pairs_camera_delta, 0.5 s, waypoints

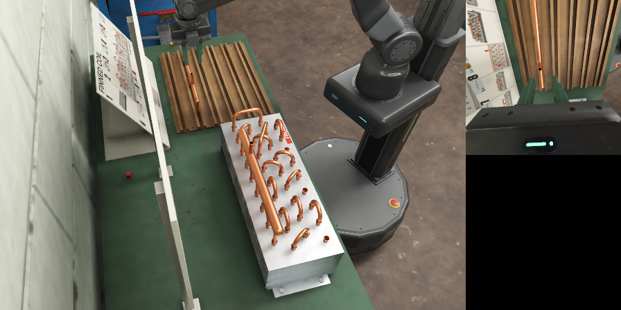R -120 -288 1195, 1 62 78, 97 -21 15, 30. Base. Camera 926, 1 -62 -78

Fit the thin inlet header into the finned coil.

position x=-22 y=-11 z=+66 rotation rx=+0.5 ry=-0.3 rz=+0.9 | base forward=+0 left=+0 turn_left=+0.0
